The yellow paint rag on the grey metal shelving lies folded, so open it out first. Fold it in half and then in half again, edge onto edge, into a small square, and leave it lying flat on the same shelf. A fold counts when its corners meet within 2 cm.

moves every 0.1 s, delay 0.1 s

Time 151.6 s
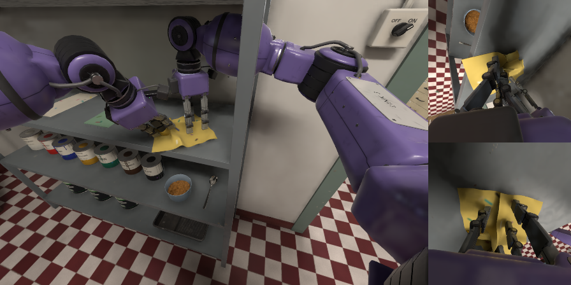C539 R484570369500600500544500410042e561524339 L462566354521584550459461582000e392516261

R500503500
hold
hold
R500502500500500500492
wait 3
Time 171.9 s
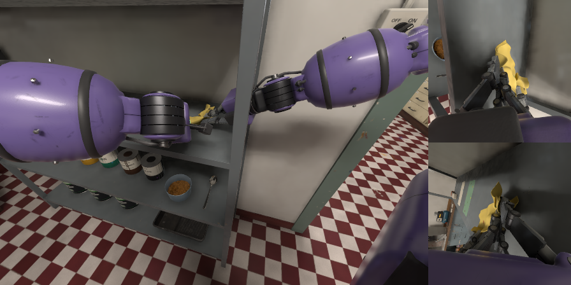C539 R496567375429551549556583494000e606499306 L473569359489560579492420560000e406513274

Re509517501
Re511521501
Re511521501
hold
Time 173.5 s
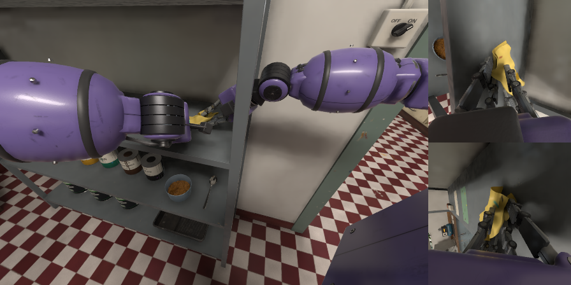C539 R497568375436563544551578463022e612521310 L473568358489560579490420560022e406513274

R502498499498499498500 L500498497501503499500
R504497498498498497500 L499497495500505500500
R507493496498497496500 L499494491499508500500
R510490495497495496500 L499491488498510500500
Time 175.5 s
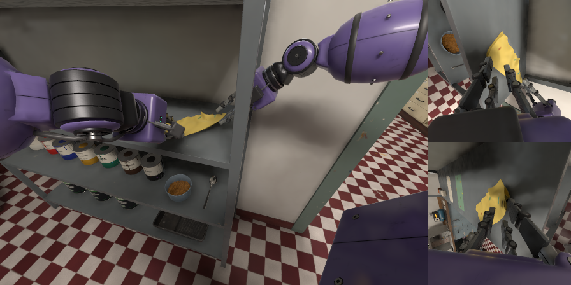C539 R512561371432568527561573470022e613497297 L470560346515564575509423563022e391506256

R513498497
R512496499499499500500
R507497499499499500500
hold
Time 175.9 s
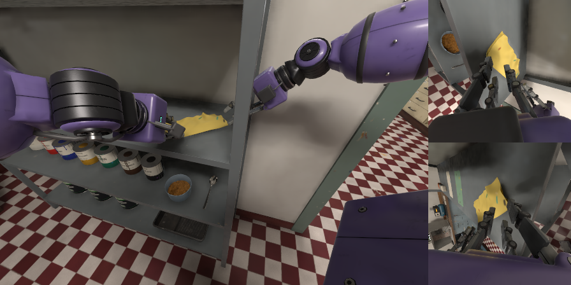C539 R518560370431568523562573471022e614496294 L470560346515564575509423563022e391506256

hold
L498501503498506501500
L497501505496512503503
L495501506495514503500
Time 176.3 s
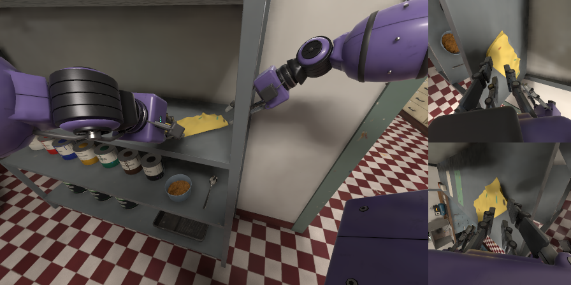C539 R517560370430568523562573471022e614496294 L470560347518566573514425564022e390505254

L495500507495515503505
L495501507495515503500
L496501507495515503500
L496501507495516503500
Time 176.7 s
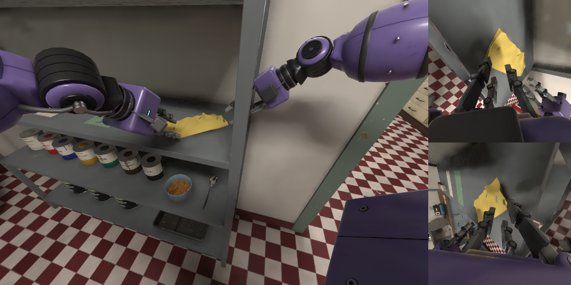C539 R517560370431568523562573471022e614496294 L468561350530572562532431565027e390503253

L496501507495516504503
L496501507495515504500e505506510
L497502507495515504500e506506511
L500502509496516505500
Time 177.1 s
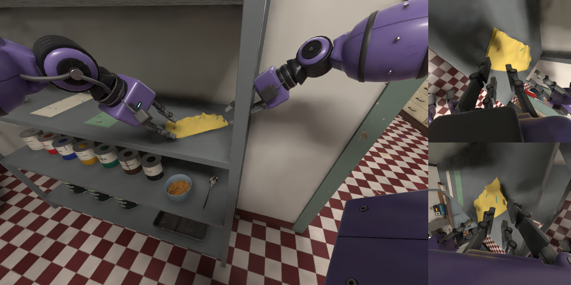C539 R518560370431568523562573471022e614496294 L466561353539579548550438560030e392506257

L501502510497516505500
L502502511497515505500
L502503511497515506500
L503503510497515506500
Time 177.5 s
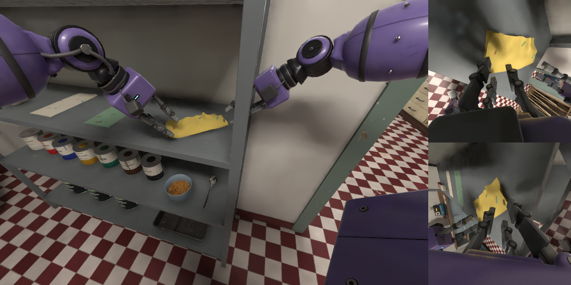C539 R518560370431568523562573471022e614496294 L467562357543584533568446549030e398510266

L502503510497515506500
L501502511497515506500
L502502511497515506500
L502502509497513505500
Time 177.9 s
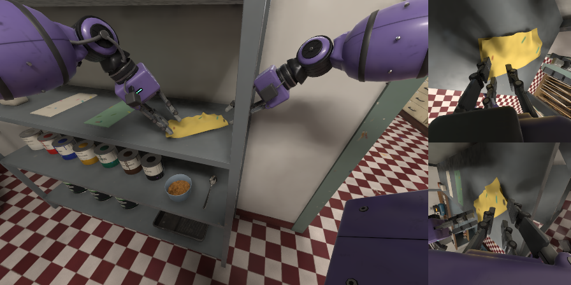C539 R518560370431568523562573471022e614496294 L467563362542589519582454534030e408512275

L502502507498511504500
L501501504499506503500
hold
R500499500 L499500500500500500500
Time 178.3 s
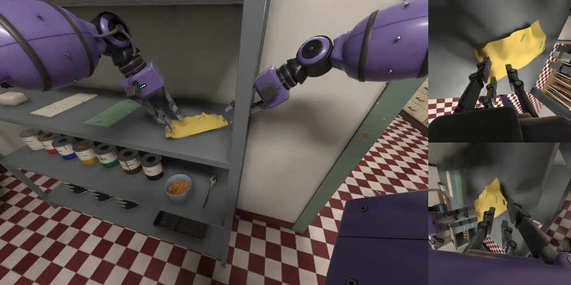C539 R518560370431568523562573471022e614496294 L468563365539591511588459524030e413513279

hold
hold
hold
Re502504500 L500500500
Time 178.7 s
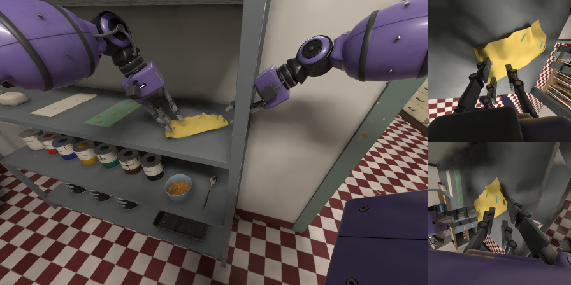C539 R518560370431568523562573471022e614496294 L468563365539591511588459524030e413513279

Re505509501
Re506510501
Re505510501
Re504510501
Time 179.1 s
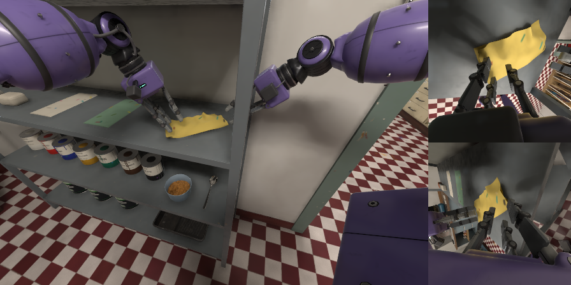C539 R518560370431568523562573471022e616500295 L468563365539591511588459524030e413513279

Re504509501
hold
Re503508501
hold
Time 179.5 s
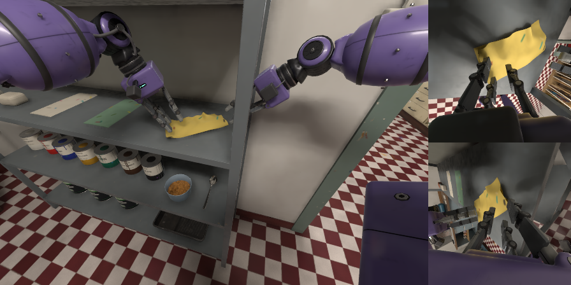C539 R518560370431568523562573471022e618503295 L468563365539591511588459524030e413513279

Re503509501
hold
hold
R501501500
